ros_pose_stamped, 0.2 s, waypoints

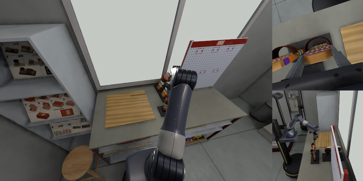R 524 -302 255, -26 0 -97, -1 100 0, 71. Base. Head -12 43. Camera 23 135 843, 72 -15 -68, -20 -98 0
pose: {position: {x: 0.5239, y: -0.3022, z: 0.2552}, orientation: {x: 0.004, y: -0.992, z: 0.000, w: 0.130}}
gripper: {position: 0.0711}
base: {forward: 0.0000, left: 0.0000, turn_left: 0.000}
head: {pan: -0.205, tilt: 0.749}

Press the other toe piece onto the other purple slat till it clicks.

pose: {position: {x: 0.5250, y: -0.3026, z: 0.2494}, orientation: {x: 0.004, y: -0.992, z: 0.000, w: 0.130}}
gripper: {position: 0.0831}
base: {forward: -0.0001, left: 0.0000, turn_left: 0.000}
